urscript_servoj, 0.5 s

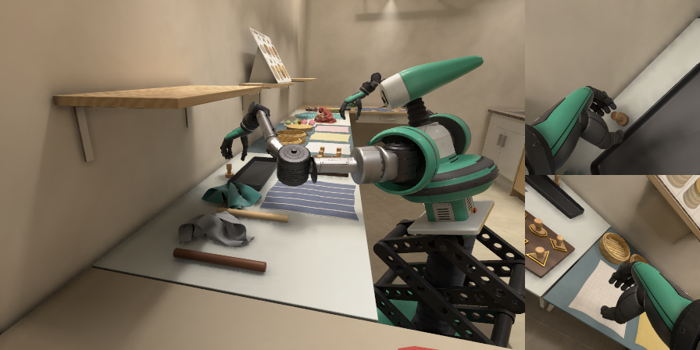R joints 112 69 -53 87 97 -91 -13, 578 -367 193, 1 0 -100, 84 54 1, 47, tips 15 16 125, 21 78 125, 4 78 125, -12 78 122, -28 80 109. L joints 106 49 -64 83 54 -84 45, 713 308 89, 5 1 -100, -95 -30 -5, 43, tips 14 -18 124, 21 -76 126, 4 -76 125, -13 -77 122, -28 -79 109. Torso joints 81. Base. Camera -166 1050 406, 66 -67 -33, -71 -70 0
servoj([1.9522, 1.2084, -0.9203, 1.5186, 1.6991, -1.5910, -0.2185]) # right
rq_move(131) # right
set_thumb([0.015, 0.016, 0.125]) # right
set_index([0.021, 0.078, 0.125]) # right
set_middle([0.004, 0.078, 0.125]) # right
set_ring([-0.012, 0.078, 0.122]) # right
set_little([-0.028, 0.080, 0.109]) # right
servoj([1.8492, 0.8636, -1.1114, 1.4571, 0.9490, -1.4621, 0.7906]) # left
rq_move(140) # left
set_thumb([0.014, -0.018, 0.124]) # left
set_index([0.021, -0.076, 0.126]) # left
set_middle([0.004, -0.076, 0.125]) # left
set_ring([-0.013, -0.077, 0.122]) # left
set_little([-0.028, -0.079, 0.109]) # left
set_torso([0.081])
set_base([0.000, 0.000, 0.0000])

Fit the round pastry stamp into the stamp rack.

rq_move(130) # right
set_ring([-0.012, 0.079, 0.122]) # right
set_little([-0.027, 0.079, 0.109]) # right
servoj([1.8585, 0.8101, -1.1130, 1.2879, 0.9515, -1.4459, 0.7168]) # left
set_thumb([0.015, -0.018, 0.124]) # left
set_middle([0.004, -0.075, 0.125]) # left
set_ring([-0.013, -0.076, 0.122]) # left
set_little([-0.028, -0.078, 0.109]) # left
set_base([0.000, 0.000, 0.0001])
